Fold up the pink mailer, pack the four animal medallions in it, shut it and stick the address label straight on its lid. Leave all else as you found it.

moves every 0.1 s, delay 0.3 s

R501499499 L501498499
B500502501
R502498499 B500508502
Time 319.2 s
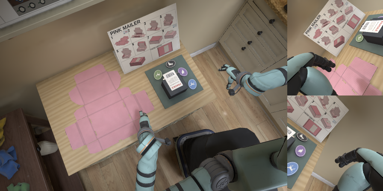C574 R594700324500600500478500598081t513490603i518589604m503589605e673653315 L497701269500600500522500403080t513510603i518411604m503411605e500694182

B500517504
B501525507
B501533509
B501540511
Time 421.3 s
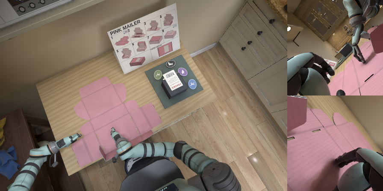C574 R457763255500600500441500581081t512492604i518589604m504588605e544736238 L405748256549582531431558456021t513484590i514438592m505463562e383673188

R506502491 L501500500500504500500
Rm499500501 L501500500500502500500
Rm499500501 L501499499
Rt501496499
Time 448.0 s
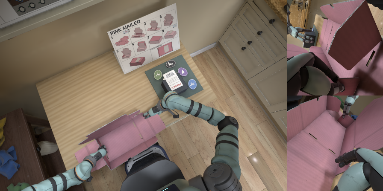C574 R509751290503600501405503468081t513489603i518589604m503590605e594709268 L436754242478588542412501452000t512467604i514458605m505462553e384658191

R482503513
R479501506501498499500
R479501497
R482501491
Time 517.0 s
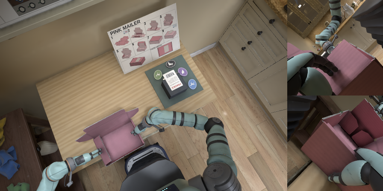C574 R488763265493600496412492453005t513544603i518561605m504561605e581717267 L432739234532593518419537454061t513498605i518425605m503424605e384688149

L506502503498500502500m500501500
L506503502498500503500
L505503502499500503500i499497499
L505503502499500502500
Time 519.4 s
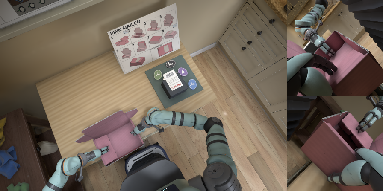C574 R488763265494600497412493453005t513543604i518560604m504561605e581717267 L437751236516598509414518451063t513498605i518424605m504422606e384691158

L498505500m499503500
L498505500499500502500
L497504499499500502500
L497504499499500502500m500502500
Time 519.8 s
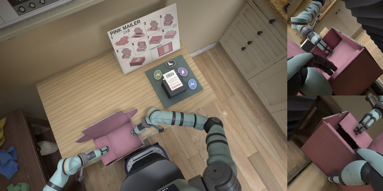C574 R488763265494600497412493453005t513543604i518560604m504561605e581717267 L436753235513599507414515451062t513498605i518423605m503422606e384691159

L497504499498500502500
L497504499498500502500
L496503499499500502500
L496503499499500502500m501502500
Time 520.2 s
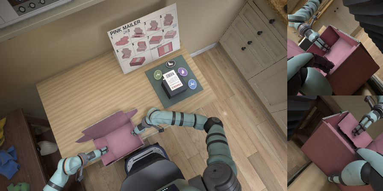C574 R488763265494600497412493453005t513543604i518560604m504561605e581717267 L435755235510599506414512451062t513498605i518423605m503423605e384691159

L496503498499500502500
L498502499499500502500
L499501499
L500500500
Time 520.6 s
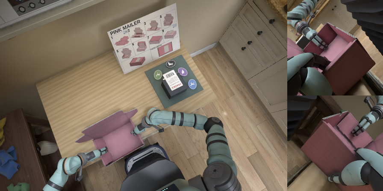C574 R488763265494600497412493453005t513543604i518560604m504561605e581717267 L433757234508600505413509451062t513498605i518423605m503423605e384691159

Li500502501
hold
L500500500t500496500i500501500m500501500
L500501500i500498500m499500500
Lt500496500
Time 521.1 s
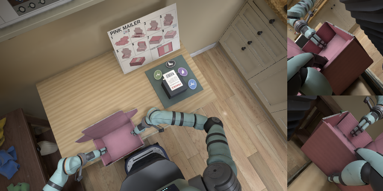C574 R488763265494600497412493453005t513543604i518560604m504561605e581717267 L433757234507600504413508451062t513498605i518423606m504423605e384691160

L501501500t500496500
Lt500496500i500499500m500501500
L500500500t500496500m500501500
Lt500496500i500499500
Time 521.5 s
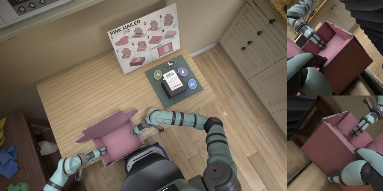C574 R488763265494600497412493453005t513543604i518560604m504561605e581717267 L433758234507600504413508451060t513494605i518421606m503422605e384691160

Lt500496500m500501500
Li500499500m500501500
Lt500497500
Lt500497500i500499500m500501501
hold
Lt500498500m500501500
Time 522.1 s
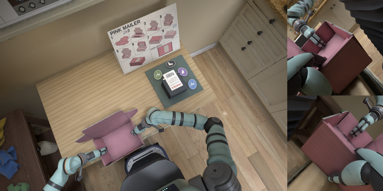C574 R488763265494600497412493453005t513543604i518560604m504561605e581717267 L433758234507600504413508451056t513488605i518419606m503420605e384691160

Lt500497500m501500500
hold
hold
Lt500498500
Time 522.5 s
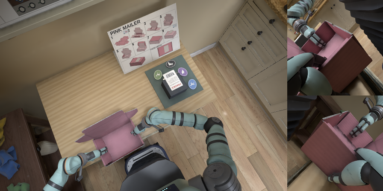C574 R488763265494600497412493453005t513543604i518560604m504561605e581717267 L433758234507600504413508451054t513485605i518418606m503419605e384691160

Lt500498500m500501500
hold
Lt499498500
Lt499498500
Lt500498500
Lt500498500
Lt500498500
Lt500497500
hold
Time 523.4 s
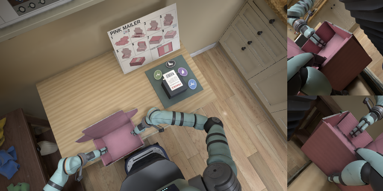C574 R488763265494600497412493453005t513543604i518560604m504561605e581717267 L433758234507600504413508451049t513480605i518418605m504418605e384691160

Lt500498500
Lt500497500
hold
Lt500497500
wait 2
Lt500498500
Lt500497500
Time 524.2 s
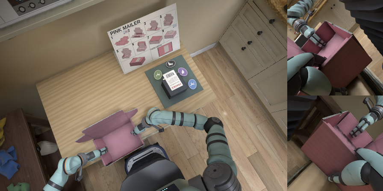C574 R488763265494600497412493453005t513543604i518560604m504561605e581717267 L433758234507600504413508451044t513475605i518418605m504418605e384691160

hold
Lt500497500
Lt500497500
hold
Lt499497500
Lt499497500
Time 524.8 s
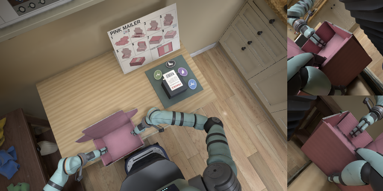C574 R488763265494600497412493453005t513543604i518560604m504561605e581717267 L433758234507600504413508451040t513471605i518418605m504418605e384691160

Lt500496500
Lt500496500
Lt500499499m500501500
Lt501491495i499508501m500505500
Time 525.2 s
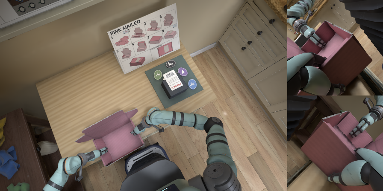C574 R488763265494600497412493453005t513543604i518560604m504561605e581717267 L433758234507600504413508451037t513467605i518418605m504418605e384691160

Lt503478488i499518501m500510500
Lt505469479i499528499m500515499
Li499525499m500513499
Lt504475483i500523498m500510499
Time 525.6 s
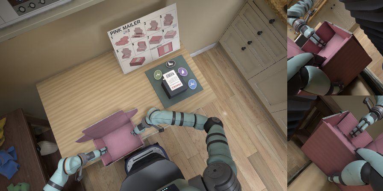C574 R488763265494600497412493453005t513543604i518560604m504561605e581717267 L433758234507600504413508451028t513461602i518420606m504420605e384691160

Li500522497
Lt504475483
Lt504474482i499519496m500507499
Lt504470482i499520495m500509498
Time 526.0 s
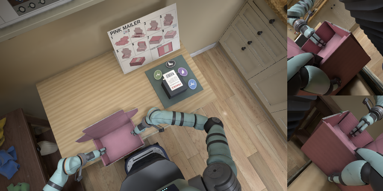C574 R488763265493600497412493453005t513543604i518560604m504561605e581717267 L432758233507600504413508451013t514455600i518430607m504429605e384691159

Lt505470482i499519495
Lt505470480
Lt506469477
Lm500505499
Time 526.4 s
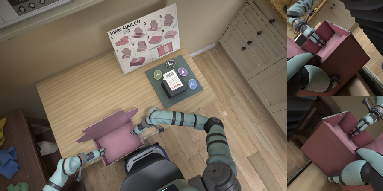C574 R488763265493600497412493453005t513543604i518560604m504561605e581717267 L432758233507600504413507451003t513452601i517437605m504436604e384691159

Lt506469477
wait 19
Lt504472480i500515497m500504499
L504501502t503477485i501510498m500502500
L503504501t502481489i501507499m500501500
L503504501t501483490i500505499m500499500
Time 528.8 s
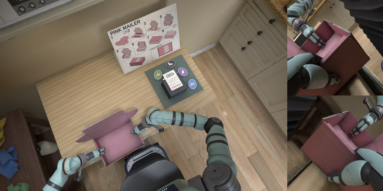C574 R488763265494600497412493453005t513543604i518560604m504561605e581717267 L432758233506600503413507451003t514452602i517436605m504435604e384691160

L503504501t501485492i500505499
L503505501t501487493i500504500m500499500
L503506501t501488494i500504500
Lt501488494i500503500m500501500
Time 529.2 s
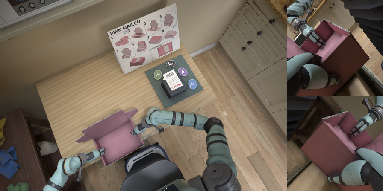C574 R488763265494600497412493453005t513543604i518560604m504561605e581717267 L432759233506600504413507451004t513451602i518435605m504434605e384691159

L503505501t501489494
L503506501i500502500
L502506501t502489494
L502505501
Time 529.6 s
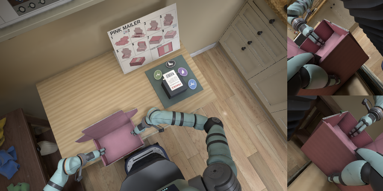C574 R488763265494600497412493453005t513543604i518560604m504561605e581717267 L432760233507600504413508451006t512452602i518435605m504433605e384692159

L502506501
Lt502488495i500501500m500499500
L502506501
Lt503489495i500503500
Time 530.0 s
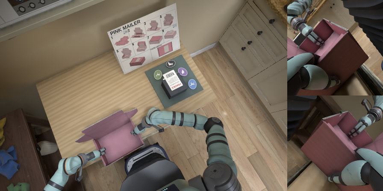C574 R488763265494600497412493453005t513543604i518560604m504561605e581717267 L432760233507600504413508451006t512453602i518435605m504434605e384692159

L502505501
L502506501
hold
L501506501
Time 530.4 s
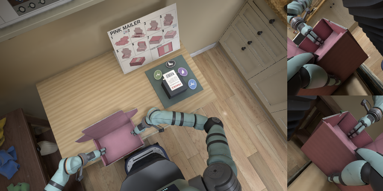C574 R488763265494600497412493453005t513543604i518560604m504561605e581717267 L432761233506600504413507451007t512454603i518435605m504433605e384693160

L501506501
L501507500
hold
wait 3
R501504500 L501504501
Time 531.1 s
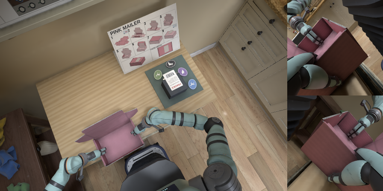C574 R488763265494600497412493453005t513543604i518560604m504561605e581717267 L432762233506600504413507451008t513455603i518435605m504433605e385693160

R500501500 L501502501
R500499501 L501500502
R500497503 L501498504
R499496507 L499497508
R498496510500501501500 L498496512
R497497512 L497496516501501499500i500506499m500504500
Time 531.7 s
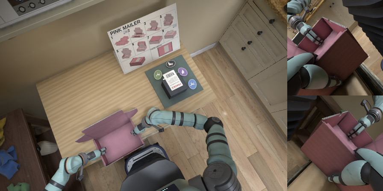C574 R488763265494600497412494453005t513543604i518560605m504561605e581717268 L432762234506600503413507451008t513455603i518436605m504433605e385693160

R498498514499501501500 L497497518501502499500
R498498517499502501500 L498497521
R498498519 L497497522
R498498519500501501500 L497497522501501499500
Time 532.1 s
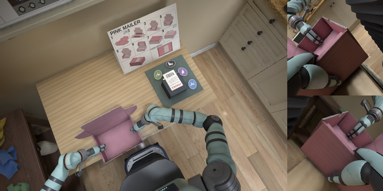C574 R487762270495600497412494454005t513543604i518560605m504561605e579715269 L431761239506600503413507451007t513455603i518436605m504434605e385694164

R498499517 L498498520501502499500
R498499514500501501500 L498499517
R498499512 L498499514501501500500t501486494i500503500
R498500508501501501500 L499499509
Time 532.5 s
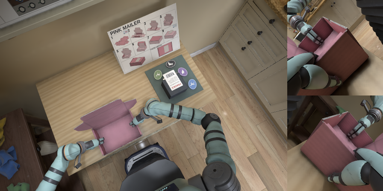C574 R486762278495600496411494455005t513543604i518560605m504561605e577714272 L429760249506600503412507453006t513455603i518437605m504436605e386695172

R499500505 L499500506
R500501503 L500501503
R500502501 L501502500
R500502499 L501503499
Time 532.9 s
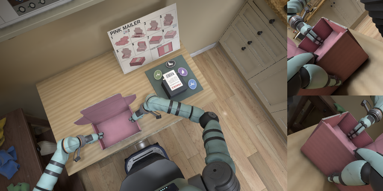C574 R485762284494600497410494457005t513543604i518560605m504561605e575713273 L428761255506600503411507455006t513455603i518437605m504436605e388696178

L501504499
R500501499 L501505499
L501505500
hold
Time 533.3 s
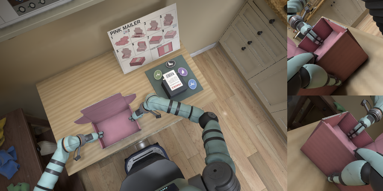C574 R485763285494600498410494457005t513543604i518560605m504561605e574713273 L428762256506600503411507455006t512455603i518437605m504436605e388697179

L500505499
hold
hold
R500499499t500507498i500497500m500499500
R501497499t500499500i500499500m500499500
